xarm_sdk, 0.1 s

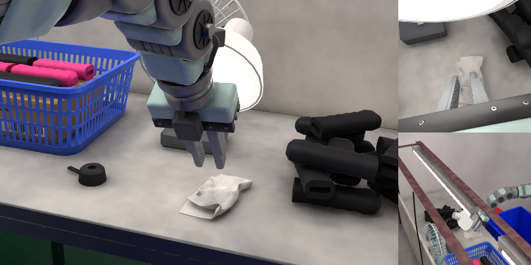R 618 -292 69, 51 -12 -85, -6 -99 11, 22. Camera 48 -402 355, 90 20 -39, 25 -97 6
arm.set_servo_cartesian([617.9, -292.4, 69.5, 172.7, -30.7, 0.3])
arm.set_gripper_position(171)

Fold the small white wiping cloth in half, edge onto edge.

arm.set_servo_cartesian([608.9, -272.3, 76.4, 170.7, -31.1, 4.3])
